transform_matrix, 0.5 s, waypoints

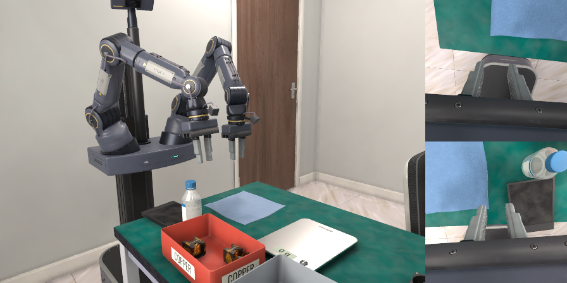R 585 -68 184, 17 0 -99, 4 -100 0, 27. L 509 138 142, 0 0 -100, 3 -100 0, 33. Camera 1345 -614 431, -78 59 -20, 61 79 -3
right matrix: 0.985 0.038 0.166 0.585 0.038 -0.999 0.003 -0.068 0.166 0.004 -0.986 0.184; gripper: 0.027
left matrix: 1.000 0.030 -0.002 0.509 0.030 -1.000 0.000 0.138 -0.002 0.000 -1.000 0.142; gripper: 0.033

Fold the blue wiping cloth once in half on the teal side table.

right matrix: 0.999 0.037 0.004 0.538 0.037 -0.999 -0.003 -0.024 0.004 0.003 -1.000 0.071; gripper: 0.024
left matrix: 0.999 0.034 -0.001 0.533 0.034 -0.999 0.000 0.136 -0.001 0.000 -1.000 0.069; gripper: 0.025
